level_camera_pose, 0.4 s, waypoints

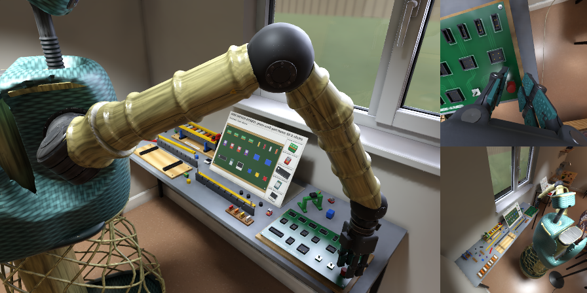R 376 723 607, -1 100 0, 24 0 -97, 30. Base. Camera 1515, 0 47 88, 100 1 0
R594681402499600500524500403030 B500500500

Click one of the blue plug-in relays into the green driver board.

R594676402499600500524500403030
